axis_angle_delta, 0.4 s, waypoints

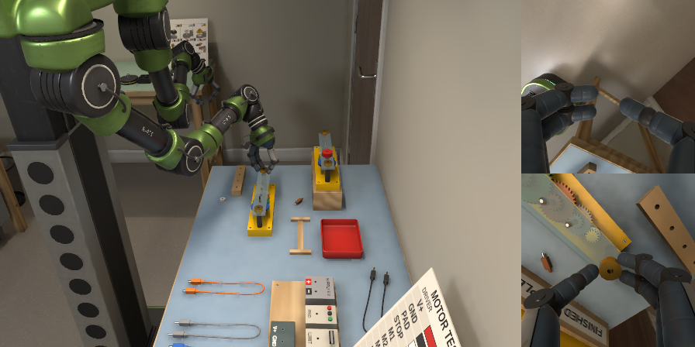R 375 283 100, 0 0 -100, -78 62 0, 21, tips 0 -19 145, 12 19 147, -12 19 147. L 100 759 142, 0 0 -100, 85 53 0, 22, tips 0 20 130, 12 -19 130, -12 -19 131. Base. Camera 499 -1005 851, -9 85 -51, 100 7 -5

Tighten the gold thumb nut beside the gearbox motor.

right position: 0.2 0.1 -0.1; rotation: -0.01 0.01 1.00 19.5; gripper: 2.9; thumb: 0.0 -0.4 0.0; index: 0.0 0.4 0.0; middle: 0.0 0.4 0.0
left gripper: 2.2; thumb: 0.0 0.0 0.0; index: 0.0 0.0 0.0; middle: 0.0 0.0 0.0
base: 0.0 0.0 0.0
